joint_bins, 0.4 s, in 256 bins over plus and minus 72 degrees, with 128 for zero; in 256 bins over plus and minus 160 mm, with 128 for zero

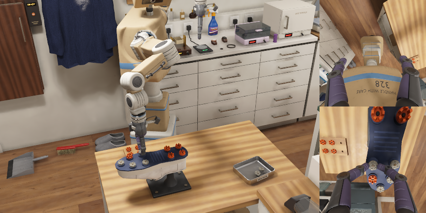R joints 116 51 89 83 73 18 -162, 79 -705 994, 0 1 -100, 42 -91 0, 18, tips 0 -17 146, 0 18 146. L joints 162 -15 -119 78 -40 76 -68, 283 -28 1268, 0 0 -100, 0 -100 0, 126, tips 0 75 146, 0 -74 147. Torso joints 562. Base. Camera 361 -1873 1880, -14 86 -50, 99 14 -4

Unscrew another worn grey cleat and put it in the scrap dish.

129 128 127 128 128 128 128 7 128 124 131 128 134 131 128 128 128 128 128 128 128 255 128 128 128 128 128 128 128 128 128 128
